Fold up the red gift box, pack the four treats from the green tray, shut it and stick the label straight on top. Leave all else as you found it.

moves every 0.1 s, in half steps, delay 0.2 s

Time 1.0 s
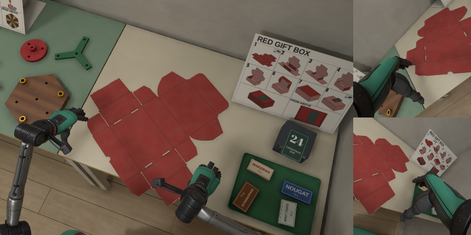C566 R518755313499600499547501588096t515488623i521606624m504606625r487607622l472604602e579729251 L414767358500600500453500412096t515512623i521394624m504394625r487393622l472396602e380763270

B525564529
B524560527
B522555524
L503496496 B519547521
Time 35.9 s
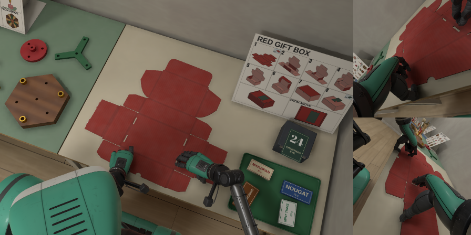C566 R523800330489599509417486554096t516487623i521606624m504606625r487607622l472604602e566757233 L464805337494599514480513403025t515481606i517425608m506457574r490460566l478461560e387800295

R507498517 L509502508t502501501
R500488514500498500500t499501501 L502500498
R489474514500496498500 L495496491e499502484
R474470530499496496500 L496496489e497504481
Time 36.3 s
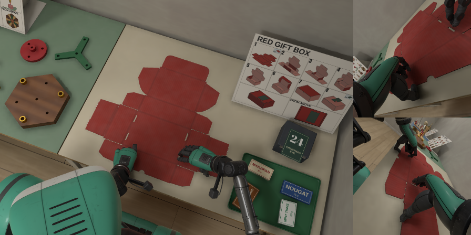C566 R524799334489599508415486550096t515488623i521606624m504606625r487607622l472604602e565761238 L466805338494599515480513403025t516481606i517425608m506457574r490460566l478461560e389800296

R461476548499494496500t500499500 Le498502489
R450488566497492493500 L500500500500502500500t499500500
R444494577497492493500 L500500502
R439498583497490491500
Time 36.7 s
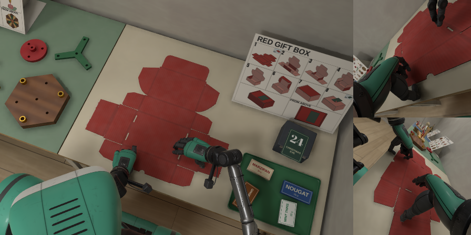C566 R518794343492599506412490546096t515488623i521606624m504606625r487607622l472604602e562766252 L466804336494599515479513403026t517482607i517425608m506457574r490460566l478461560e389800294

R436500584497490491500
R436502584497490491500
R439502583497492491500
R457500557499494494500
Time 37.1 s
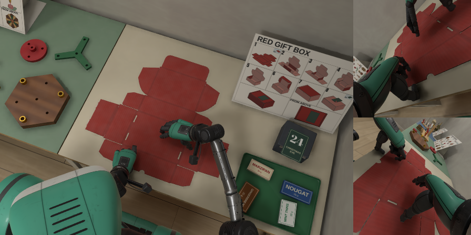C566 R505795360497600502409496540096t515488623i521606624m504606625r487607622l472604602e553770275 L466805337494599515479513403026t517482607i517425608m506457574r490460566l478461560e389800294

R481498525
hold
hold
hold
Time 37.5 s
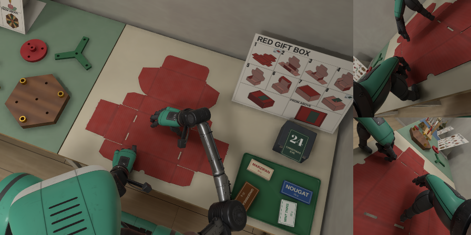C566 R500795367500600502407499538096t515488623i521606624m504606625r487607622l472604602e548769284 L466805337494599515479513403026t517482607i517425608m506457574r490460566l478461560e389800294

hold
L498500500
hold
hold
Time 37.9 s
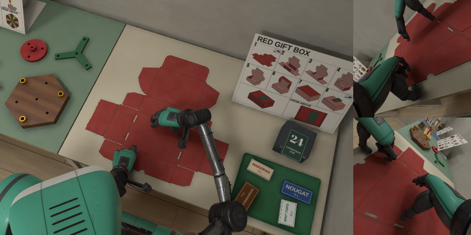C566 R500795367500600502407499538096t515488623i521606624m504606625r487607622l472604602e548769283 L465805337494599515479513403026t517482607i517425608m506457574r490460566l478461560e388800294

hold
R505520495500502500500 L505500495
R512540492 L510502492500502500500
R512544492500502500500 L509502494
R507534495 L504504499500502500500
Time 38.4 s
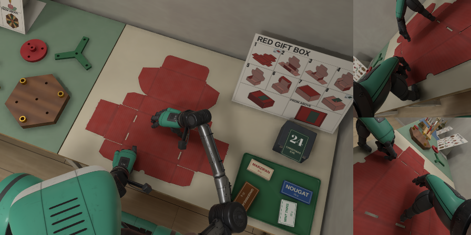C566 R501799366500600502408499539096t515488623i521606624m504606625r487607622l472604602e549770281 L466805336494599515478513403026t517482607i517425608m506457574r490460566l478461560e389800293

R503526496 L500504500
R503528496 L500506500
R502528498
R502528498
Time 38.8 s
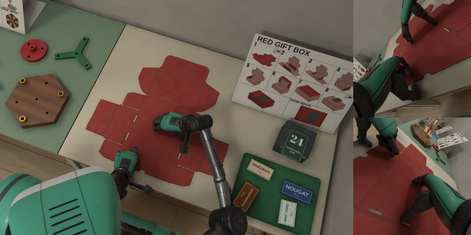C566 R501802366499600504408498539096t514487623i521606624m504606625r487607622l472604602e549771279 L467805335494599515478513403026t516481607i517425608m506457574r490460566l478461560e389800293

hold
Rt502502501 Lt500501500
Rm501501502
R504532499t502503501
R502534498
R503536496494500499500
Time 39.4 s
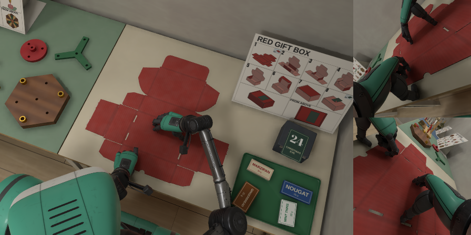C566 R501802366499600504408497539096t515486622i521606624m504606625r487607622l472604602e549771279 L467806335494599515478513403025t516481606i517425608m506457574r490460566l478461560e389800293

R503538496t502504501
Rt502505502
Rm500502501 Lt501501501
Rt502506502 Lt501502501
Rm499502501
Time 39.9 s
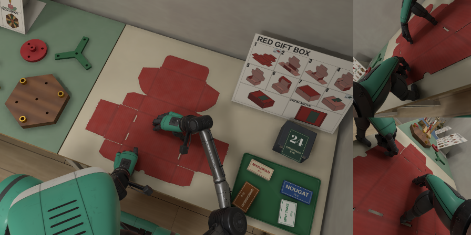C566 R501802366499600504408497540096t514486622i521606624m505606625r487607622l472604602e549771279 L467806335494599515478513403025t516481606i517425608m506457574r490460566l478461560e389800293

Rt503506502
L503502509
Rt503507502 L504502513
L505504515
L507504516
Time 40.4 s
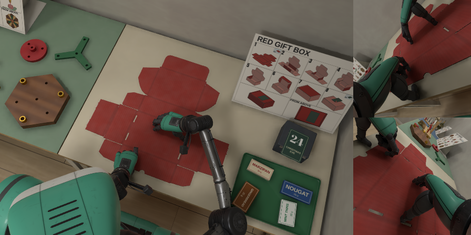C566 R502802366499600504408497539096t514486622i521606624m504606625r487607622l472604602e549771280 L467805336494599515478513403027t516482607i517425608m506457574r490460566l478461560e389800293

Rt504507503 L507504517
Rt504508503 L505504517
Rm500501502 L505504519
L499504504t501498500
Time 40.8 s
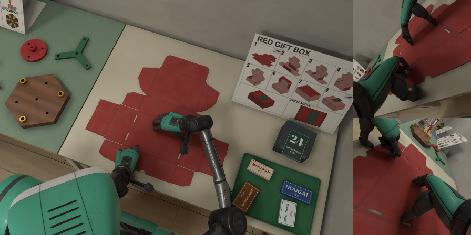C566 R502802366499600504408498539096t514487623i521606624m504607625r487607622l472604602e549771280 L468805337494599514477513403028t516484607i517425608m506457574r490460566l478461560e390800294

Rm500501502 Lt501497499
Rt505507502
Lt500498499
hold
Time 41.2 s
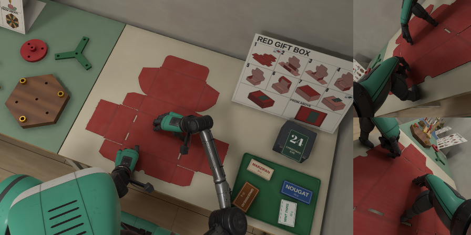C566 R502801366499600504408497539096t515487623i521606624m504607626r487607622l472604602e549771279 L468805337494599515477513403027t517482607i517425608m506457574r490460566l478461560e390800294

Rt505508503
hold
L502502514
L503502517
Rm499500501 L503498515
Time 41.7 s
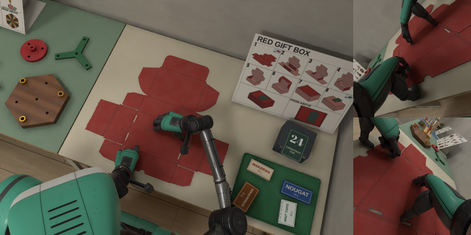C566 R502801366499600504408497539096t515487623i521606624m504607626r487607622l472604602e549771279 L468805337494599515477513403026t517482606i517425608m506457574r490460566l478461560e390800294

L503496515t500497499
Rt505508502 L502492514
L503488515
L504484513t501496498
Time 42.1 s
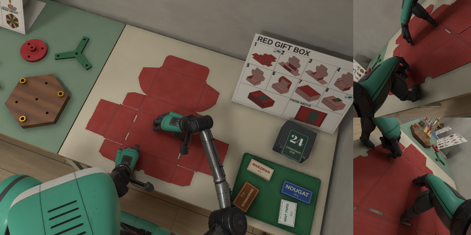C566 R502801366499600504408497539096t515487623i521606624m503607626r487607622l472604602e549771279 L468805338494599515477513404028t516483607i517425608m506457574r490460566l478461560e391800294

Rm501500500 L505482515t501495497
Rt506509503 L505482517
L507480519
Rm502499501 L508476522t502494497
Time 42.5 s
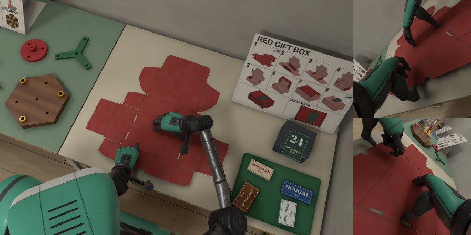C566 R502802366499600504408498539096t515487623i521606624m503607625r487607622l472604602e549771280 L468802339494599515477513404027t515483608i517425608m506457574r490460566l478461560e393800295

R501540496 L510474524t503494496
Rt506509502m503499502 L512474526
Rm504499502 L513476529t504494496
L515478531t505495496
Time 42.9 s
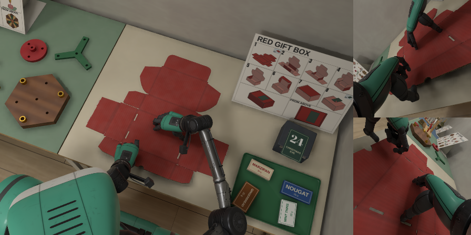C566 R502802366500600504408498540096t515488623i521606624m502607624r487607622l472604602e549771280 L468797340494599515477513404026t515482607i517425608m506457574r490460566l478461560e396800298

R501542496m505498502 L513486529t506495497
Rt506508502 L510496522
Rt506507502m505498502 Lt506498498
Rt506506502m505498502 Lt506500499
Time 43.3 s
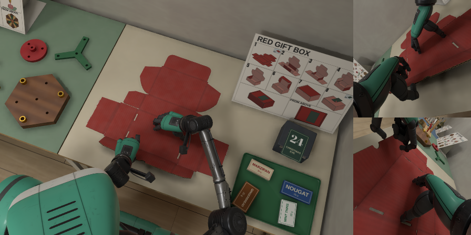C566 R502802366500600505408498540096t515487622i521606624m503607625r487607622l472604602e549771280 L469792343494599515477513404022t515478604i517425608m506457574r490460566l478461560e400799300

Rt506505501
Rm505498502 Lt505502500
Lt504502501
Lt504502501
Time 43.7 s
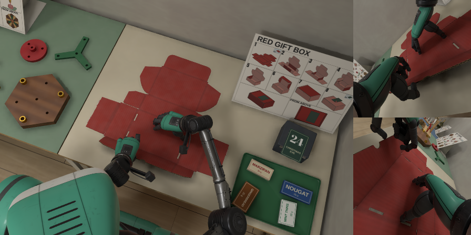C566 R502802366500600505409498540096t515487622i521606624m503607625r487607622l472604602e549771280 L469792343495599515477513404022t517478604i517425608m506457574r490460566l478461560e400799300

Rm505497502 Lt504502500
Rt505504501 Lt501501501
Lt497501501
Rt503504501 Lt496501501
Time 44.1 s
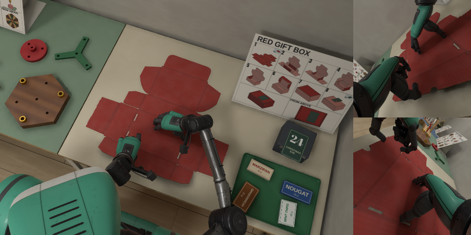C566 R502801367500600504408498540096t517487622i521606624m505608625r487607622l472604602e549771280 L470793345494599515477513403025t520481606i517425608m506457574r490460566l478461560e400799300

R497540491m503496502 Lt497501500
Rt503504501
Rt502505501 Lt499500500
Rm503496501
R499540492
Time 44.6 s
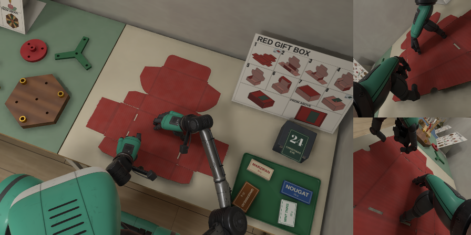C566 R502801367499600504409498540096t516487622i521606624m504607625r487607622l472604602e549771280 L470793344494599515478513403026t516482606i517425608m506457574r490460566l478461560e400799300

L501502504
hold
Rt502505501m503495502
hold
Rm503494502
Rt501505500
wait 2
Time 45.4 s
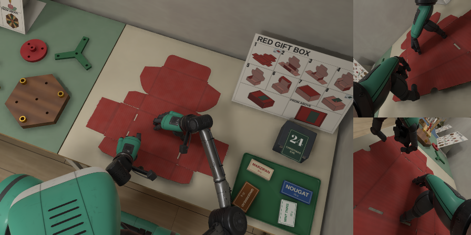C566 R502802367500600504409498540096t516487622i521606624m504608625r487607622l472604602e549771280 L470793345494599515478513403026t516481606i517425608m506457574r490460566l478461560e400799300

Rt501506502m503493503
Rt501506502
hold
hold
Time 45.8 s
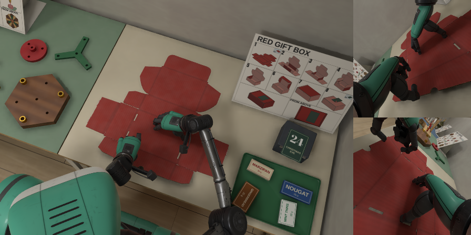C566 R502802367499600504409498540096t516486621i521606624m504607625r487607622l472604602e549771280 L470793345494599515478513403026t516481606i517425608m506457574r490460566l478461560e400799300

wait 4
Rt501506501
hold
hold
Rt501506501 L493500493510502500500
Rm504493502 L487500481520504500500
L484512473518504499500
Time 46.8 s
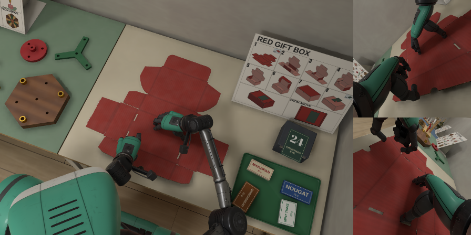C566 R502801367499600504409498540096t516487622i521606624m504607625r487607622l472604602e549771280 L470793344494599515478514404026t516481606i517425608m506457574r490460566l478461560e399799300

L486528473506502501500
Rm504492502 L489546480493502503500e468500486
L494552489487500504500
L500546500487500504500
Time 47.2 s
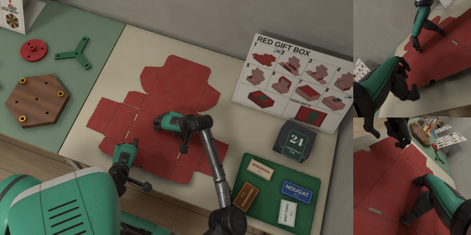C566 R502801367499600504409498540096t516486622i521606624m504607625r487607622l472604602e549771280 L467796339495597525475523406026t516481606i517425608m506457574r490460566l478461560e390800297

L504532511491500503500
L509514520
Rm503492502 L510500526502500500500
L513484529509500497500
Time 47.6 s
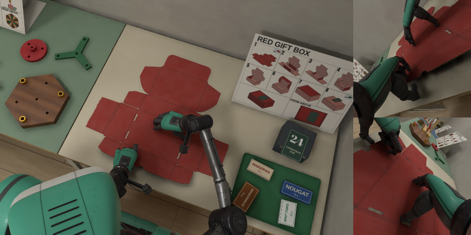C566 R502801367499600504409498541096t516486622i521606624m504607625r487607622l472604602e549771280 L467804339493598518475516405026t516481606i517425608m506457574r490460566l478461560e389800296

L515472531513500496500
Rm503491502 L512462535517498495500
L511460541519496495500
L507460550519492497500
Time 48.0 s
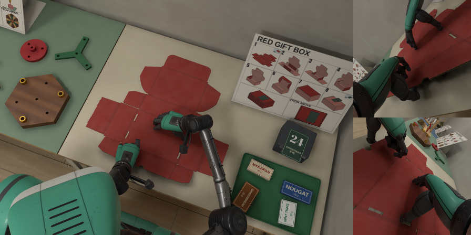C566 R502802367499600504409498540096t516486622i521606624m504607625r487607622l472604602e549771280 L469800344494597525475522406026t516482607i517425608m506457574r490460566l478461560e392799299

Rm504491502 L504466558515488497500e519492532
L501478565508486499500t499498499
L500490571500484500500
L500504569490484500500t498497499
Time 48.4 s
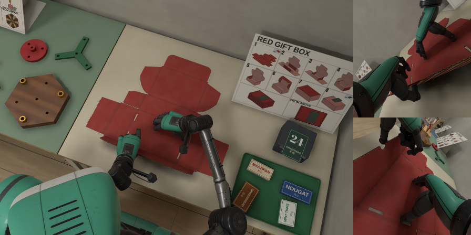C566 R502802366500600504409498540096t515486622i521606624m504607625r487607622l472604602e549771280 L470792355494593536483534408027t518483607i517425608m506457574r490460566l478461560e395798305

L499516565484484501500
Rm504490502 L498526557479486502500
L498530548479488502500
L499524530t499498499
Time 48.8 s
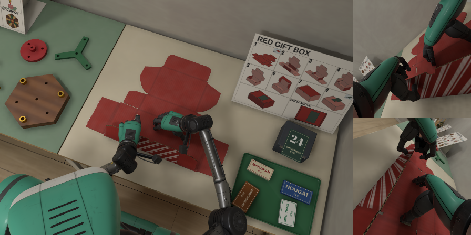C566 R502802367500600504409498540096t515486622i521606624m504607625r487607622l472604602e549771280 L470793365491596528491527404026t516482606i517425608m506457574r490460566l478461560e402797308

L500514514494498501500
hold
Lt500497499
R501540494m504490503
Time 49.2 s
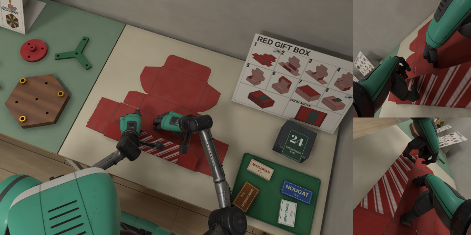C566 R502802366500600504409498541096t515486622i521606624m504607625r487607622l472604602e549771280 L470795369490598519495519402026t516482606i517425608m506457574r490460566l478461560e405796309

Rt502506502 Lt501497500
hold
Rm504489503
Rt503507502
hold
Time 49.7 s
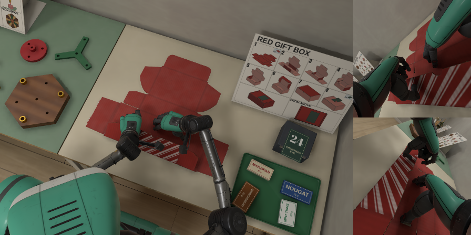C566 R502801366499600505409497540096t515486622i521606624m504606625r487607622l472604602e549771280 L470795369490598519495519402026t516482606i517425608m506457574r490460566l478461560e405796309

Rm504491502
R501542494t503506501
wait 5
Rt503505501 L500512514
L501516518498498502500
Rt504505501 L500518522496498501500
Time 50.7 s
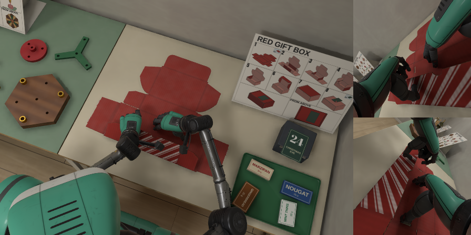C566 R502801366499600505409498540096t515486622i521606624m504607625r487607622l472604602e549771280 L470796369490598519494519402026t516482606i517425608m506457574r490460566l478461560e405796309

Rm505490502 L500520522496498501500
Rt504505501 L501504504500500500500t501495499
L502502500
hold
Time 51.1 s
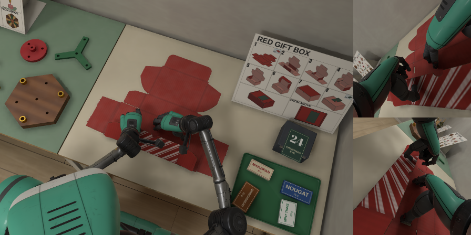C566 R502801366499600505409498540096t515486622i521606624m504606625r487607622l472604602e549771280 L470796369490598517495517402027t516482607i517425608m506457574r490460566l478461560e406796309

hold
Rm503491502
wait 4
Lt502497500
hold
hold
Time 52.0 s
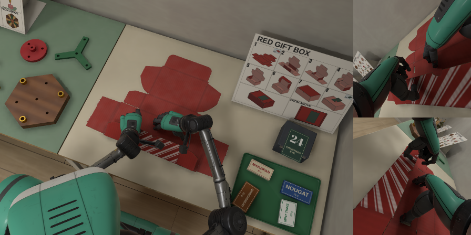C566 R502801367499600505409497540096t516486622i521606624m504606625r487607622l472604602e549771280 L470795369490598518494517402025t516481606i517425608m506457574r490460566l478461560e405796309

Lt503497500
Rm503491503
hold
hold
hold
Rm502491502
hold
Lt503497500
hold
hold
hold
hold
hold
hold
Lt503498501
hold
hold
Rm503492502
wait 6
Lt504497500
L505502509
L509484520504500501500
L511468530t503497500
L507464540504506499500
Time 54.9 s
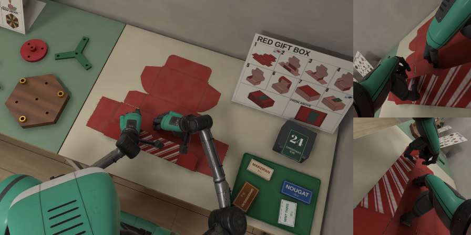C566 R502802366499600504408498540096t515486621i521606624m504606625r487607622l472604602e549771280 L470795370490598518494518402026t518482607i517425608m506457574r490460566l478461560e406796310

L502468547502514498500
Rm503492503 L492476555500524500500t500499500e476484543
L485484562496530501500t498500500e453474559
L480488568493536503500t497502500e437466568
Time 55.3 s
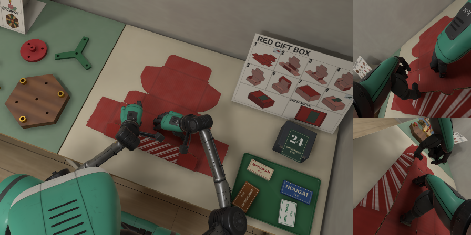C566 R502801367499600504408498540096t516486622i521606624m504606625r487607622l472604602e549771280 L471787379492597521485520403023t520479607i517425608m506457574r490460566l478461560e407793317

L480488570491538503500e445466557
L480490568492538501500t498502500e458472541
Rm503492502 L484494570494538501500
L491502574498540502500
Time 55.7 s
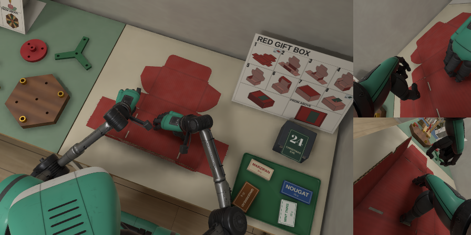C566 R502801367499600505408497540096t516486622i521606624m504606626r487607622l472604602e549771280 L467784392495598518461515409025t517481607i517425608m506457574r490460566l478461560e396786329

L501510577500540502500
L510522579502538502500
L518528582504538503500
L522534583506538501500
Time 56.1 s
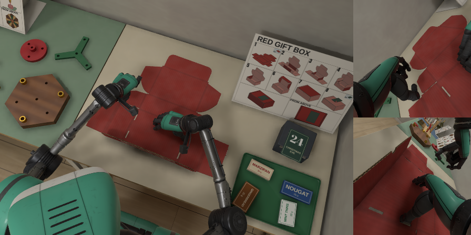C566 R502801367499600504408497540096t516486622i521606624m504606625r487607622l472604602e549771280 L466784405498598518440513421025t516481607i517425608m506457574r490460566l478461560e394781335

L524536583506540501500
L524538583508540501500
L526538586508540501500
Rm502493502 L524538585508538501500
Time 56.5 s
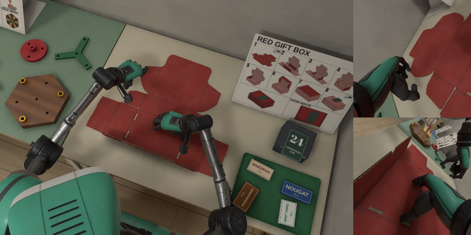C566 R502801367499600504408498540096t516486622i521606624m504606625r487607622l472604602e549771280 L470790421501598521421513440025t516481607i517425608m506457574r490460566l478461560e397774342

L521532575506534501500
L512522545504520501500
hold
L503506505
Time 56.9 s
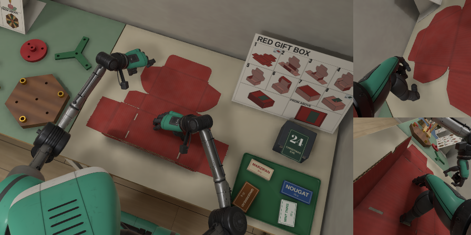C566 R502801367499600504408498540096t516486622i521606624m504606625r487607622l472604602e549771280 L474796437506597524408514462025t516481607i517425608m506457574r490460566l478461560e407762348

hold
hold
hold
hold
L501506504
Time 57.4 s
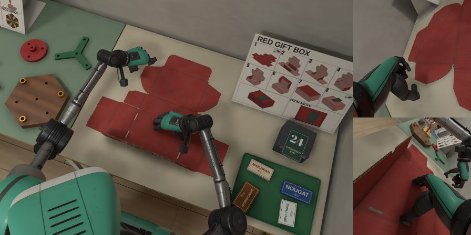C566 R502801367499600504408498540096t516486622i521606624m504606625r487607622l472604602e549771280 L474797437506597525408515463025t516481607i517425608m506457574r490460566l478461560e407762348

L503510505
hold
hold
hold
hold
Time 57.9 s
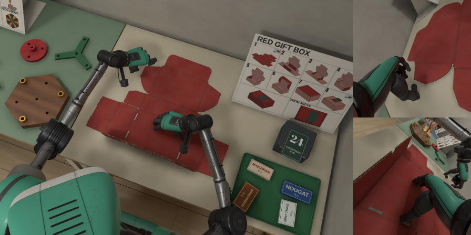C566 R502801367499600504408498540096t516486622i521606624m504606625r487607622l472604602e549771280 L475797437506597525408515463025t516481607i517425608m506457574r490460566l478461560e407762348

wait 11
Rm502493503
hold
hold
hold
hold
hold
Rm501493502
hold
hold
Rm502494502
hold
hold
hold
Rm502494501
hold
hold
Rm502494502
